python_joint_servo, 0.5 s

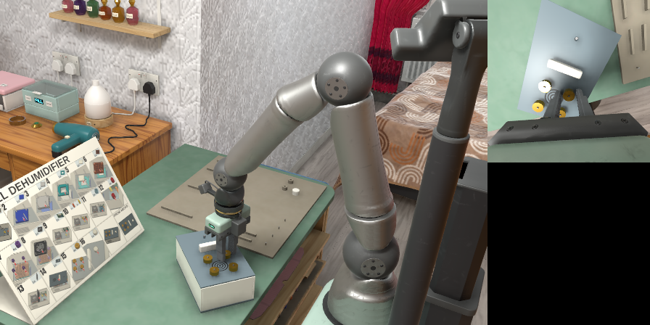R joints -21 10 -21 136 6 34 9, 378 12 100, 1 0 -100, -23 -97 0, 29. Torso joints 421. Base. Camera -121 943 921, 39 -79 -47, -88 -47 5
arm.servo_j([-0.374, 0.182, -0.362, 2.370, 0.113, 0.598, 0.157])
arm.gripper.move(0.029)
torso.move(0.421)
base.move(0.000, 0.000, 0.000)

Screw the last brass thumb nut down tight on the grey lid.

arm.servo_j([-0.199, 0.176, -0.178, 2.367, 0.059, 0.601, -0.869])
